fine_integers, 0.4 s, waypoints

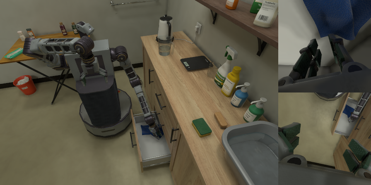R 501 78 996, 0 0 -100, 0 100 0, 112. L 451 492 165, 28 32 -90, -68 73 5, 30. Camera 1247 231 1578, -71 9 -69, 18 98 -6
50143,7756,99608,6,-31396,34,11192,45101,49177,16516,-9956,25480,2825,3037

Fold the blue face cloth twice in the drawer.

50139,7740,99604,5,-31403,21,11194,45509,49960,13375,-9569,25826,2035,3038
